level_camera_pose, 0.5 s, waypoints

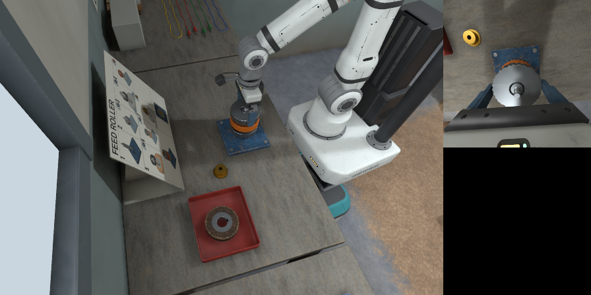R 86 673 614, 0 100 0, -26 0 97, 99. Base. Camera 806, 1 82 57, 100 -1 0
R521668403500600500474500597099 B500500500

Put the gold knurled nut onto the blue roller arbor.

R521668403500600500474500597110
